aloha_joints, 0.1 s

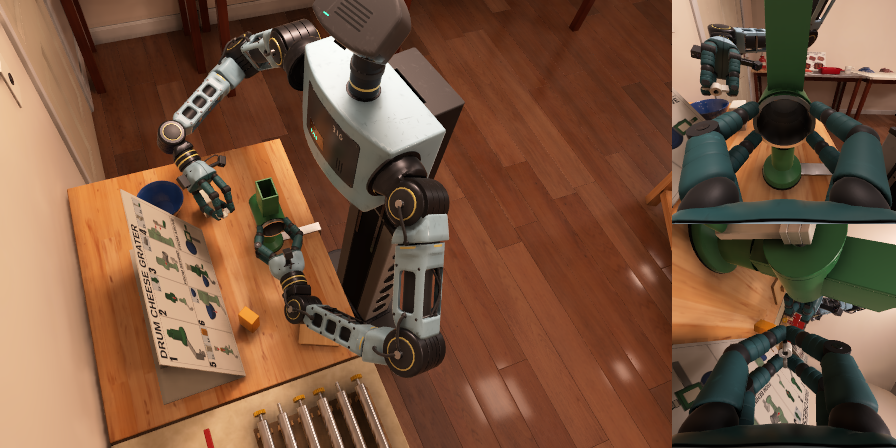R joints 1 51 -25 108 115 -70 -103, 335 -106 160, -17 92 -35, -31 29 90, 0, tips 19 -3 130, 19 7 131, -19 9 131, -19 -6 131. L joints 35 53 -92 106 -10 42 132, 247 -10 141, -17 -99 0, -99 17 2, 50, tips 19 33 130, 19 -33 130, -19 -33 131, -19 33 131. Torso joints 841. Base. Camera 548 602 1301, -33 -41 -85, -86 51 8
[0.603, 0.917, -1.606, 1.858, -0.180, 0.728, 2.304, 0.45, 0.019, 0.033, 0.130, 0.019, -0.033, 0.130, -0.019, -0.033, 0.131, -0.019, 0.033, 0.131, 0.016, 0.883, -0.429, 1.887, 2.012, -1.224, -1.803, 0.00, 0.019, -0.003, 0.130, 0.019, 0.007, 0.131, -0.019, 0.009, 0.131, -0.019, -0.006, 0.131, 0.841, 0.000, 0.000, 0.000]

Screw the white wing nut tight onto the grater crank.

[0.603, 0.916, -1.605, 1.863, -0.179, 0.723, 2.304, 0.31, 0.019, 0.013, 0.125, 0.026, -0.001, 0.120, -0.012, 0.000, 0.120, -0.012, 0.000, 0.120, -0.453, 0.981, -0.146, 1.925, 2.425, -1.173, -1.687, 0.00, 0.019, 0.017, 0.118, 0.019, -0.023, 0.111, -0.019, -0.022, 0.111, -0.019, 0.026, 0.109, 0.840, 0.000, 0.000, 0.000]
